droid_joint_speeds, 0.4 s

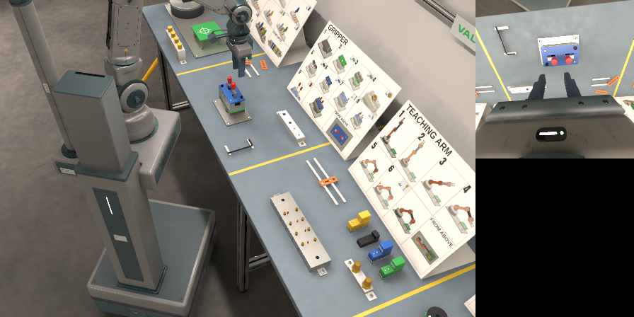R joints 36 7 -22 120 4 53 -4, 276 -319 198, 1 0 -100, 82 57 1, 37. Torso joints 526. Base. Camera -986 -584 1160, 66 14 -74, 21 -98 0

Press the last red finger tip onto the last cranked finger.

[0.00, 0.02, 0.00, -0.14, 0.00, 0.12, 0.00, 0.63, 0.000, 0.000, 0.000, 0.000]
